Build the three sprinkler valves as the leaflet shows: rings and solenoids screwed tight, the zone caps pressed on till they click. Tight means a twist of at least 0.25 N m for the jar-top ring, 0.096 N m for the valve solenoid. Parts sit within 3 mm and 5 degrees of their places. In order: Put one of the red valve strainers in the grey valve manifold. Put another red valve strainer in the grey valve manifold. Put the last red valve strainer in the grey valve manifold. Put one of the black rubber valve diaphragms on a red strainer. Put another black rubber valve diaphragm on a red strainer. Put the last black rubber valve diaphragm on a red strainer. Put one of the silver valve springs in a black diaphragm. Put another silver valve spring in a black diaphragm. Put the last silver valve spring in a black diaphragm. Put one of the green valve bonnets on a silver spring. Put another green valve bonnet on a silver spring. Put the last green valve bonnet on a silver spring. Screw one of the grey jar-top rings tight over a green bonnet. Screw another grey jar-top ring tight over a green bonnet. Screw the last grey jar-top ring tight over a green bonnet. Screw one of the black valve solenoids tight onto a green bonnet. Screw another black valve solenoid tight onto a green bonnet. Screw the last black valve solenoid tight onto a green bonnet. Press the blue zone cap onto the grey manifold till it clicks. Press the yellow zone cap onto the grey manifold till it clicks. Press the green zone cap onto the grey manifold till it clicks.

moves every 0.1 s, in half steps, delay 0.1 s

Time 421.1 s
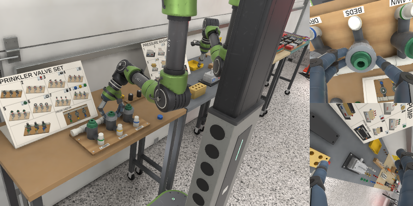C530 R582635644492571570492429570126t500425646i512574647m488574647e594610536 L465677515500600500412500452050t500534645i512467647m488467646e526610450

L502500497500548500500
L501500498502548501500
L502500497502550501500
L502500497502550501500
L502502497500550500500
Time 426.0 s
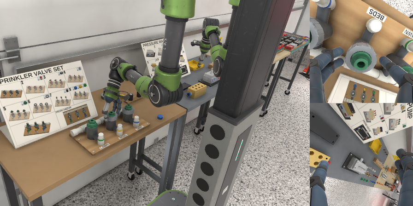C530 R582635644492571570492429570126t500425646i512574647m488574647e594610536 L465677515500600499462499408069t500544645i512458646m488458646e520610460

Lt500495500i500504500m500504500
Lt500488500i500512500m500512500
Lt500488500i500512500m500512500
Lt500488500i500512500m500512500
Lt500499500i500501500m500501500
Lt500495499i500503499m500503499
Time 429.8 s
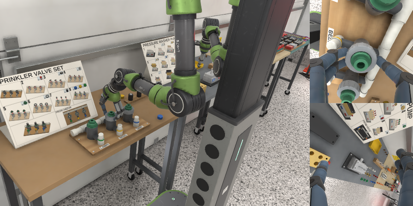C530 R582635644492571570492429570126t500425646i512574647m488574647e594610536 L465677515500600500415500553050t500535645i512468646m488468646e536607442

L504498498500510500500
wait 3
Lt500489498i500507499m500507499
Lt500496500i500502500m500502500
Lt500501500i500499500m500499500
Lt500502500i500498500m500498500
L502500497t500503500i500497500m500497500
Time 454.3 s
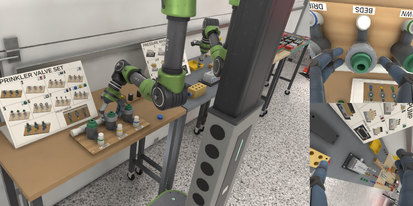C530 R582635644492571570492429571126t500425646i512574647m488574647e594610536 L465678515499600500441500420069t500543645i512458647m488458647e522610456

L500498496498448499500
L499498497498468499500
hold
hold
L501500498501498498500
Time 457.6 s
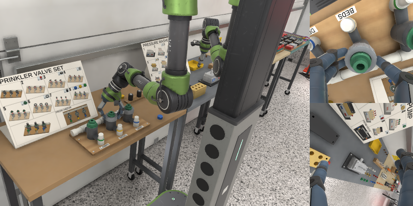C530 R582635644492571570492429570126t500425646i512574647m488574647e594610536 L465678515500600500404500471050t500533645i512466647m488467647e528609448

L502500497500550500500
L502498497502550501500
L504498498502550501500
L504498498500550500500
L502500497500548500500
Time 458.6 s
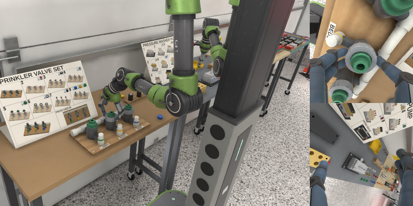C530 R582635644492571570492430571126t500425646i512574647m488574647e594610536 L465678515500600500409500542050t500534645i512467647m488467647e535607442

L502500497502532501500
L502500497500520500500
hold
hold
hold
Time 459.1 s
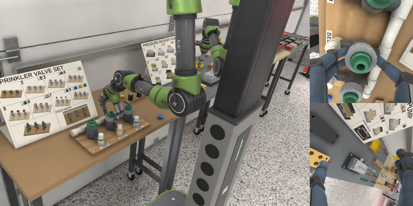C530 R582635644492571570492430571126t500425646i512574647m488574647e594610536 L465678515500600500418500557050t500534645i512467647m488468647e537607442

hold
Lt500489498i500508499m500508499
Lt500496500i500503500m500503500
Lt500501500i500499500m500499500
Lt500502500i500498500m500498500
Lt500503500i500496500m500496500
Lt500503500i500495500m500496500
Lt500507500i500493500m500492500
hold
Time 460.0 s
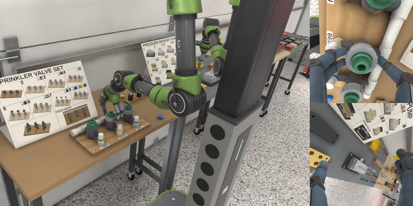C530 R582635644492571570492429570126t500425646i512574647m488574647e594610536 L465678514500600500418500558057t500538646i512463647m488464647e537607442

Lt500504500
hold
L501498498500498500500
L501498498502486501500
L501498498502466501500
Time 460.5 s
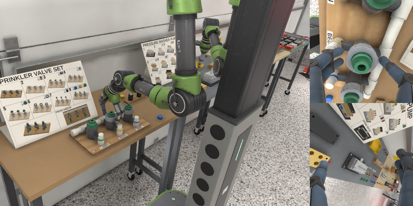C530 R582635644492571570492429570126t500425646i512574647m488574647e594610536 L465678514500600500418500557068t500543646i512458647m488458647e537607442

L501500498500440500500
L501500498500416500500
L500500500500394500500
L498498499499378502500
L497496501499370502500
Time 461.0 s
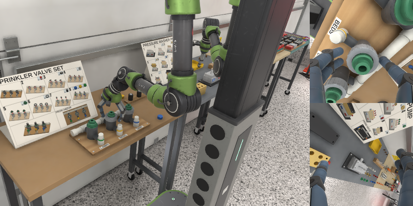C530 R582635644492571570492429570126t500425646i512574647m488574647e594610536 L466679514501600500400501510068t500543646i512458647m488458647e533607443

L498498499499368502500
L500498500499370502500
L500498500499376502500
L501498498498394499500
L501498498498416499500
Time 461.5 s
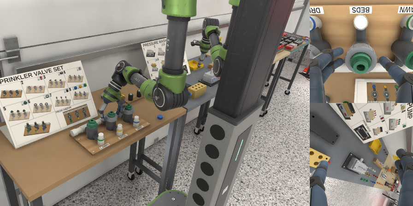C530 R582635644492571570492429570126t500425646i512574647m488574647e594610536 L465679514499600501431500428068t500543646i512458647m488458647e524610453

L501498498498440499500
L500498500498458499500
hold
hold
hold
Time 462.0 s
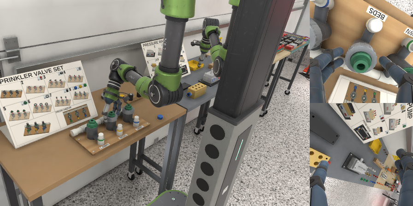C530 R582635644492571570492429570126t500425646i512574647m488574647e594610536 L465678515499600500461499408068t500543646i512458647m488458647e520610460

hold
Lt500496500i500504500m500504500
Lt500488500i500512500m500512500
Lt500488500i500512500m500512500
Lt500488500i500512500m500512500
Lt500499500i500501500m500501500
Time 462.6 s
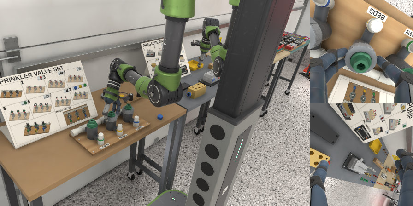C530 R582635644492571570492429570126t500425646i512574647m488574647e594610536 L465678515500600499462499408052t500535646i512466647m488466647e520610460

Lt500494499i500504499m500504499
Lt500489497i500508498m500508498
Lt500485496i500511497m500511497
Lm500510498
L501500498500506500500i500511498m500511498
L501498498500516500500t500486497
L504498498500528500500
L504498498500538500500
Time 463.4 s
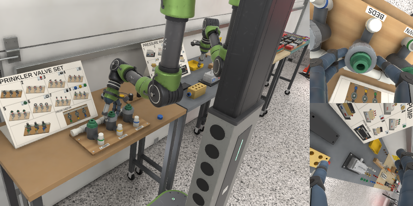C530 R582635644492571570492429570126t500425646i512574647m488574647e594610536 L465678514500600499455499411050t500534645i512467647m488467647e520610459

L504498498500544500500
L501498498500548500500
L504498498500550500500
L504498498500550500500
L502498497502550501500
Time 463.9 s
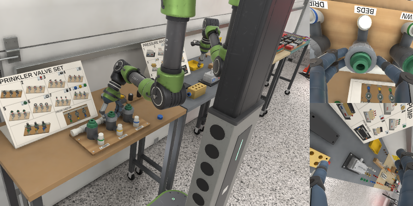C530 R582635644492571570492429570126t500425646i512574647m488574647e594610536 L465678515500600499431500427050t500534645i512467647m488467647e522610456

L502498497502550501500
L503498499500550500500
L503498499500550500500
L504498498500548500500
L502498497502548501500
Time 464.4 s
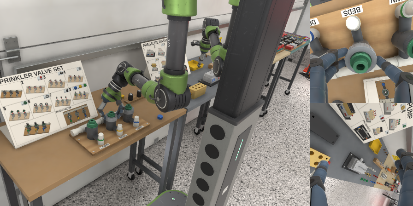C530 R582635644492571570492429570126t500425646i512574647m488574647e594610536 L465679515500600500409500458050t500534645i512467647m488467647e526609450

L502500497502548501500
L502500497500550500500
L502500497500550500500
L502500497500550500500
L502498497500550500500
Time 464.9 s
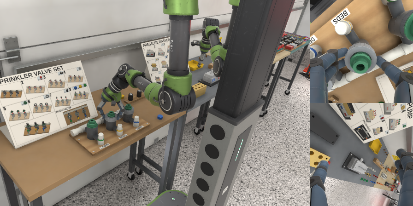C530 R582635644492571570492429570126t500425646i512574647m488574647e594610536 L465679515500600500401500488050t500534645i512467647m488467647e529609446

L502498497502548501500
L503498495502548501500
L503498495502550501500
L503500495500550500500
L505500496500550500500
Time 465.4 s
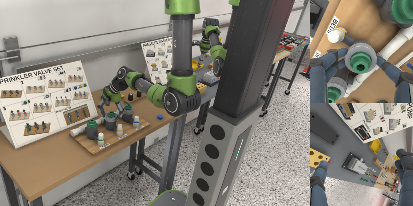C530 R582635644492571570492429570126t500425646i512574647m488574647e594610536 L465679515500600500403500522050t500534645i512467647m488467647e533607443

L505500496500548500500
L503500495500548500500
L503500495500542500500
L503500495500534500500
hold
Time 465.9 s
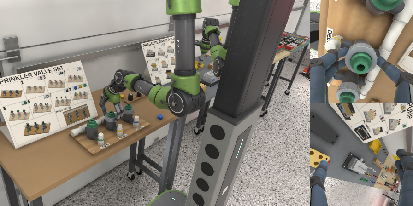C530 R582635644492571570492429570126t500425646i512574647m488574647e594610536 L465679515500600500415500552050t500535645i512468647m488468647e536607442

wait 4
Lt500489498i500508499m500507499
Lt500496500i500503500m500503500
Lt500501500i500499500m500499500
Lt500502500i500498500m500498500
L502500497t500502500i500496500m500496500
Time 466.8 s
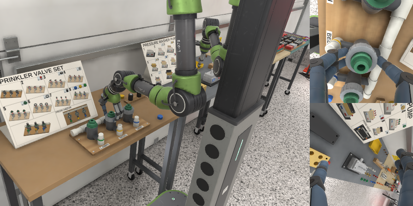C530 R582635644492571570492429571126t500425646i512574647m488574647e594610536 L465679515500600500418500558052t500536646i512467647m488467647e537606442

Lt500503500i500495500m500495500
Lt500507500i500492500m500492500
Lt500507500
Lt500503500
hold
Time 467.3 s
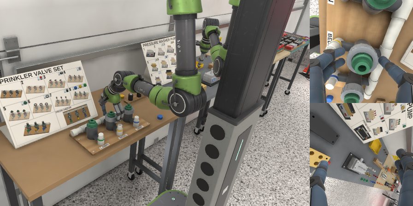C530 R582635644492571570492429570126t500425646i512574647m488574647e594610536 L465679514500600500418500558067t500544646i512460647m488460647e537606442

L500498500500498500500
L500498500502484501500
L501498498500466500500
L501500498500440500500
L500500500500416500500
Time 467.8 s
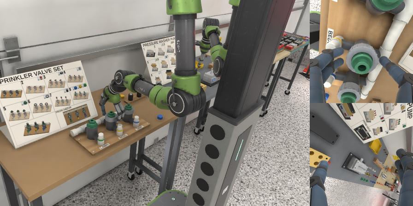C530 R582635644492571570492429570126t500425646i512574647m488574647e594610536 L465679514500600500412500548069t500544646i512458647m488458647e537607442

L500500500500394500500
L499498502499378502500
L497496501499370502500
L497498501499368502500
L498498499499370502500
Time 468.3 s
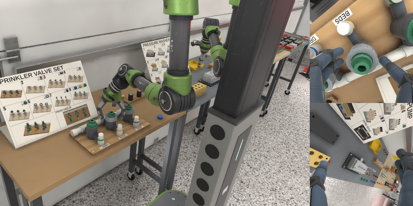C530 R582635644492571570492429570126t500425646i512574647m488574647e594610536 L465679514501600500404501473069t500544646i512458647m488458647e529609446

L501498498499376502500
L501498498497394501500
L501498498498416499500
L501498498498440499500
L501498498498460499500
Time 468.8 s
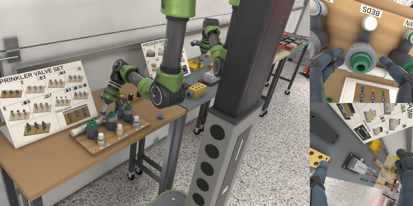C530 R582635644492571570492430571126t500425646i512574647m488574647e594610536 L465679515499600500449500414069t500544646i512458647m488458647e522610457

L502498497498476499500
hold
L501500498
hold
L501500498
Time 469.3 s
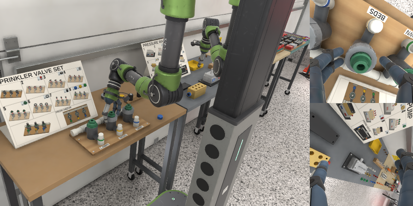C530 R582635644492571570492429570126t500425646i512574647m488574647e594610536 L465679514499600499462499407069t500544646i512458647m488458647e520610460

hold
Lt500492500i500508500m500508500
Lt500488500i500512500m500512500
Lt500488500i500512500m500512500
Lt500488500i500512500m500512500
Lt500498499i500502499m500502499
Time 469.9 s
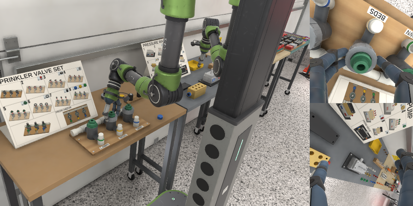C530 R582635644492571570492429571126t500425646i512574647m488574647e594610536 L465679515500600499462499407051t500534646i512467647m488466647e520610460

Lt500493498i500505498m500505498
Lt500488496i500509497m500509497
Lt500486497i500511498m500511498
L501498498500504500500m500512498
L501498498500512500500i500511498
L501498498500522500500
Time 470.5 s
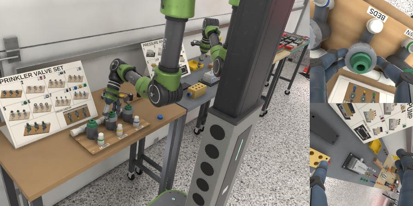C530 R582635644492571570492429570126t500425646i512574647m488574647e594610536 L465679514500600499461499408050t500533645i512467647m488466646e520610460

L501500498500534500500
L501500498500542500500
L501500498500548500500
L501500498500548500500
L502500497500550500500
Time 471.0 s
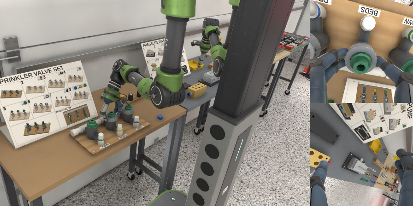C530 R582635644492571570492429570126t500425646i512574647m488574647e594610536 L465679514500600499439499421050t500533645i512467646m488467646e522610457

L502500497500548500500
L502498497502548501500
L502498497502548501500
L501498498502550501500
L501500498500550500500
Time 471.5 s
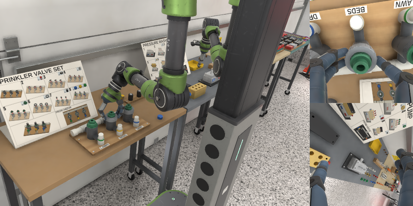C530 R582635644492571570492429570126t500425646i512574647m488574647e594610536 L465679515500600500414500449050t500533645i512467646m488467646e525610451

L501498498500548500500
L502498497500548500500
L502500497500548500500
L502500497502548501500
L502500497502548501500
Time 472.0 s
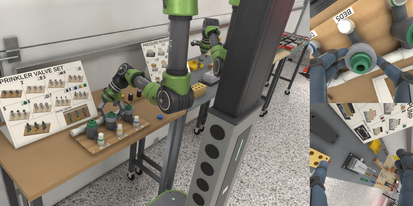C530 R582635644492571570492430571126t500425646i512574647m488574647e594610536 L465679515500600499402500478050t500533645i512467646m488467646e528609448

L502498497502550501500
L502498497500550500500
L501500498500548500500
L501500498500548500500
L502500497500548500500
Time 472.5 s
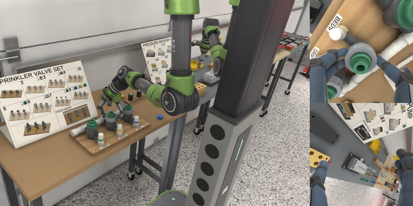C530 R582635644492571570492429571126t500425646i512574647m488574647e594610536 L465679515500600500401500512050t500534645i512468646m488467646e532608444

L502500497502548501500
L502500497502548501500
L502500497500548500500
L502500497500546500500
L502500497501538498500
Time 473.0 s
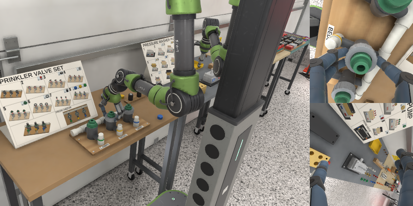C530 R582635644492571570492429570126t500425646i512574647m488574647e594610536 L465679515499600500411500545050t500534645i512468646m488467646e535607442

L502500497501526498500
hold
L502500497500506500500
hold
hold
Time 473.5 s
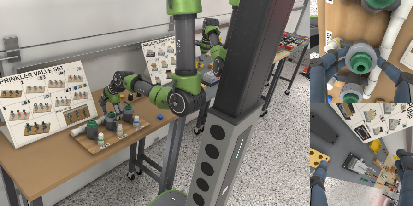C530 R582635644492571570492429571126t500425646i512574647m488574647e594610536 L465679515500600500418500557049t500534645i512468646m488467646e537607442

hold
L502498497t500493499i500505499m500505499
L502496497500498500500t500499500i500501500m500501500
L502496497500484500500t500501500i500498500m500498500
L502496497500466500500t500502500i500497500m500497500
L502496497500440500500t500503500i500496500m500496500
L501498498500414500500t500507500i500492500m500493500
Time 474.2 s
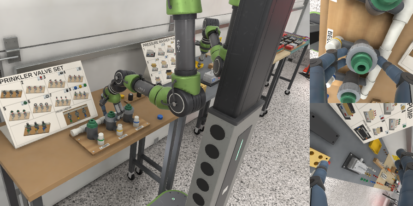C530 R582635644492571570492429570126t500425646i512574647m488574647e594610536 L465679514500600500410500544056t500538645i512465647m488464646e536607442

L500498500500392500500t500507500
L499498502500378500500
L497498501501370503500t500502500m500498500
L497498501499368502500
L498498499499370502500t500499500i500499500
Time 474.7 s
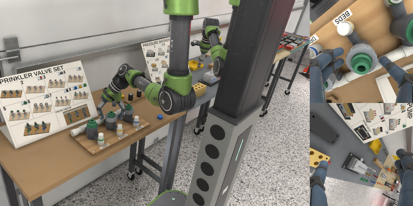C530 R582635644492571570492429570126t500425646i512574647m488574647e594610536 L465679514501600501404501473069t500544645i512459647m488458647e529609446

L500498500497378501500
L501498498497396501500
L501498498498416499500
L501498498498438499500
L501498498499458497500
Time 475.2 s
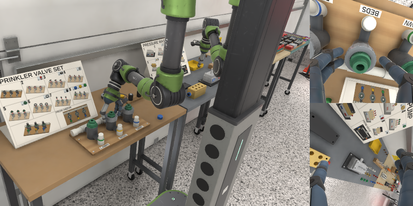C530 R582635644492571570492430571126t500425646i512574647m488574647e594610536 L465678514499600500449500414068t500544645i512458647m488458647e522610457

L501500498498476499500
hold
L501498498500496500500
hold
hold
hold
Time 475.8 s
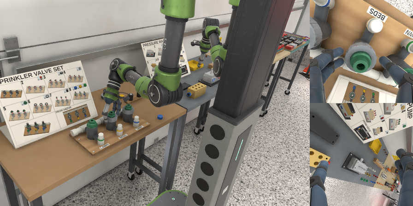C530 R582635644492571570492429570126t500425646i512574647m488574647e594610536 L465678514500600499462499407068t500543645i512458647m488458647e520610460

L501500498t500491500i500508500m500508500
Lt500488500i500512500m500512500
Lt500488500i500512500m500512500
Lt500488500i500512500m500512500
Lt500496499i500503499m500503499
Lt500487497i500509498m500509498
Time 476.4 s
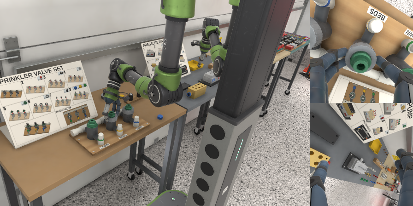C530 R582635644492571570492429570126t500425646i512574647m488574647e594610536 L465678514500600500462499407051t500534646i512466647m488467647e520610460

Lt500479493i500515496m500515496
Lt500478493i500517496m500517496
L501498498500504500500t500477493i500519496m500518496
L503498499500512500500
L503498499500522500500
L503498499500534500500
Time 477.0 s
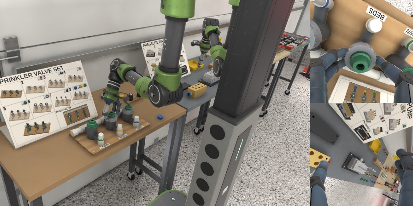C530 R582635644492571570492429570126t500425646i512574647m488574647e594610536 L465678514500600500459500409049t500533645i512467647m488467647e520610460

L503498499500542500500
L503498499500546500500
L504500498499548502500
L504500498499550502500
L504500498500550500500
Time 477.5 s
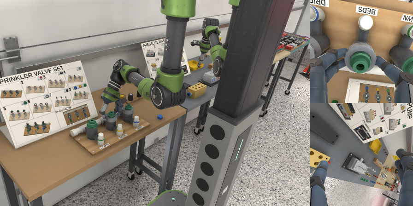C530 R582635644492571570492429570126t500425646i512574647m488574647e594610536 L465679514500600500432500427049t500533645i512467647m488467647e523610455

L504500498500550500500
L503500499500550500500
L504500498500550500500
L504500498500548500500
L504500498500548500500
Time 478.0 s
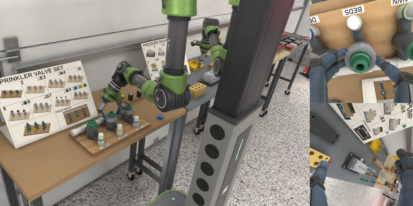C530 R582635644492571570492429570126t500425646i512574647m488574647e594610536 L465679515500600500413500452049t500533645i512467647m488467647e525610451

L504500498499544502500
L504500498499538502500
L504500498502528501500
hold
hold
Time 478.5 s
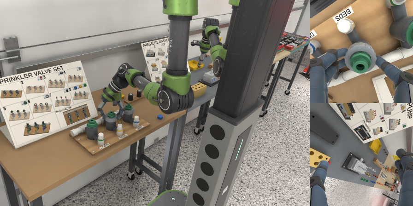C530 R582635644492571570492429570126t500425646i512574647m488574647e594610536 L465679515500600500403500476049t500533645i512467647m488467647e528609447

hold
hold
L504498498499508502500
L504498498499516502500
L504500498500530500500
L502500497500538500500
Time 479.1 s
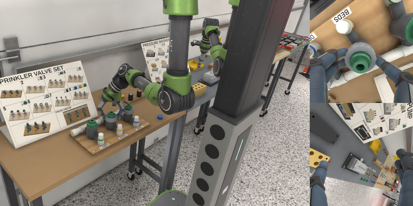C530 R582635644492571570492429570126t500425646i512574647m488574647e594610536 L465679515499600500401499483049t500533645i512467647m488467647e529609446

L502500497500538500500
L503500495500532500500
L503500495500522500500
hold
hold
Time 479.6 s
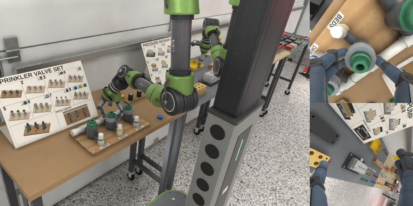C530 R582635644492571570492430571126t500425646i512574647m488574647e594610536 L465679515500600500400500504049t500533645i512467647m488467647e531608444

hold
hold
L505500496499508502500
L505500496499518502500
L505500496500530500500
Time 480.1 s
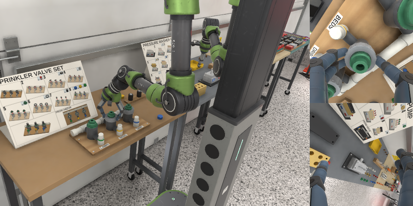C530 R582635644492571570492430571126t500425646i512574647m488574647e594610536 L465679515499600500400499509049t500533645i512467647m488467647e532608443

L503500495500538500500
L503500495500538500500
L503500495500534500500
L503500495500524500500
hold
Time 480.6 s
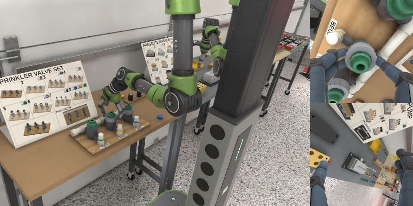C530 R582635644492571570492430571126t500425646i512574647m488574647e594610536 L465679515500600500404500529049t500533645i512467647m488468647e534607442

hold
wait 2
L501500494499508502500
L501500494499512502500
L503500495499518502500
L503500495500520500500
